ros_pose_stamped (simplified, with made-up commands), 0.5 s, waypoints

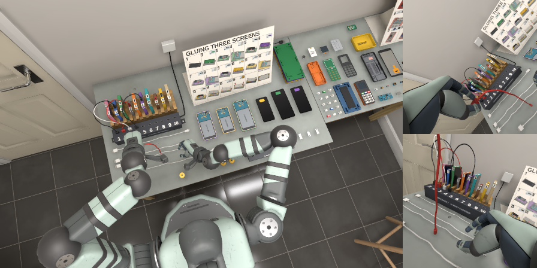R 434 -13 87, 0 53 -85, 100 0 0, 11, tips 13 22 105, 13 57 106, 5 36 63, -8 34 56. L 442 120 344, 0 7 -100, -100 0 0, 4, tips 12 -28 105, 13 -51 105, 5 -37 52, -8 -36 47. Base. Camera 189 -10 1253, 25 -9 -96, -28 -96 2
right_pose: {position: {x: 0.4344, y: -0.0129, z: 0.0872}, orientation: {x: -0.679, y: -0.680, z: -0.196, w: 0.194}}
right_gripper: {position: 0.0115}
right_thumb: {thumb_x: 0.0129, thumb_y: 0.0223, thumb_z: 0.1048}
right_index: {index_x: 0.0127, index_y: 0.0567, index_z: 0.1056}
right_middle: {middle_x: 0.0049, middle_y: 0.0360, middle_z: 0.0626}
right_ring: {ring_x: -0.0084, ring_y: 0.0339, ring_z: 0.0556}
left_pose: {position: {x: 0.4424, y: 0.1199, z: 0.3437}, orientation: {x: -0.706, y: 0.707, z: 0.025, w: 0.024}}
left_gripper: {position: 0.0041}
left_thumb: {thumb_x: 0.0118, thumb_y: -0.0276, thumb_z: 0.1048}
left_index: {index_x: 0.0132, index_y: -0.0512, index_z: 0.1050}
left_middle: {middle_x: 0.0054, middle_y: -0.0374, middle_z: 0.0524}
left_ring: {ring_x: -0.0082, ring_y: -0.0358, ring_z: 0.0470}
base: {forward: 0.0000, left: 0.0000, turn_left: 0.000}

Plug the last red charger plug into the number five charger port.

right_gripper: {position: 0.0117}
right_thumb: {thumb_x: 0.0130, thumb_y: 0.0222, thumb_z: 0.1045}
right_index: {index_x: 0.0126, index_y: 0.0563, index_z: 0.1056}
right_middle: {middle_x: 0.0048, middle_y: 0.0362, middle_z: 0.0629}
right_ring: {ring_x: -0.0086, ring_y: 0.0339, ring_z: 0.0558}
left_gripper: {position: 0.0000}
left_thumb: {thumb_x: 0.0137, thumb_y: -0.0372, thumb_z: 0.1018}
left_index: {index_x: 0.0146, index_y: -0.0422, index_z: 0.1020}
left_middle: {middle_x: 0.0053, middle_y: -0.0375, middle_z: 0.0524}
left_ring: {ring_x: -0.0082, ring_y: -0.0358, ring_z: 0.0469}
base: {forward: 0.0000, left: -0.0002, turn_left: 0.000}
